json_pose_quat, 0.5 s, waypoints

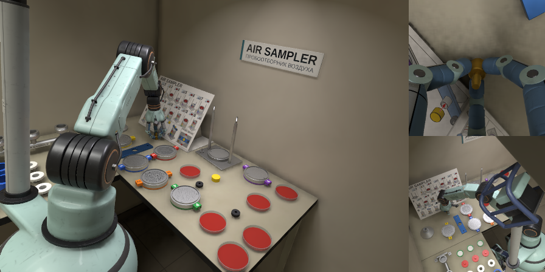R 527 324 21, 10 -2 -100, -31 95 -4, 15, tips 0 -15 146, 14 8 146, -13 8 146. Base. Camera -297 -462 586, 77 47 -43, 56 -82 10
{"arm": {"position": [0.527, 0.324, 0.021], "rotation": [0.046, -0.159, 0.986, -0.015], "gripper": 0.015, "thumb": [0.000, -0.015, 0.146], "index": [0.014, 0.008, 0.146], "middle": [-0.013, 0.008, 0.146]}, "base": [0.000, 0.000, 0.000]}

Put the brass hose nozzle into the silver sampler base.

{"arm": {"position": [0.527, 0.322, 0.031], "gripper": 0.000, "thumb": [0.000, -0.004, 0.140], "index": [0.000, 0.000, 0.138], "middle": [0.000, 0.000, 0.138]}}
